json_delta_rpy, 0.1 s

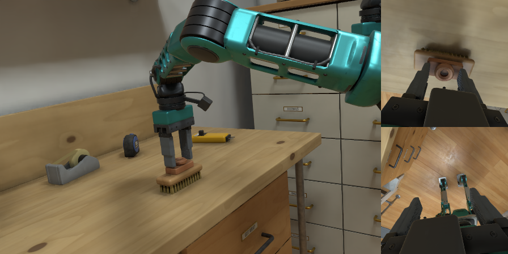R 406 56 216, 0 0 -100, 0 -100 0, 94. L 447 543 69, 0 0 -100, 71 -71 0, 55. Camera -437 601 327, 97 -10 -20, -13 -99 -11

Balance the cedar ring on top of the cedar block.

{"left": {"position": {"x": -0.8, "y": -0.7, "z": 11.1}}}
